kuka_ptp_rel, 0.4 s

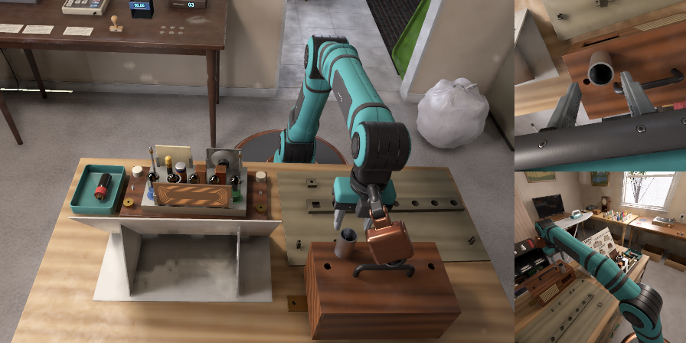R joints 5 18 61 0 101 1, 812 -71 237, 0 0 -100, 11 99 0, 52. Camera 1329 -368 954, -68 11 -72, 11 99 5

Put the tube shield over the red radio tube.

PTP_REL {A1 -0.02, A2 -0.64, A3 3.54, A4 0.02, A5 -2.82, A6 0.03}
GRIP(47.4)
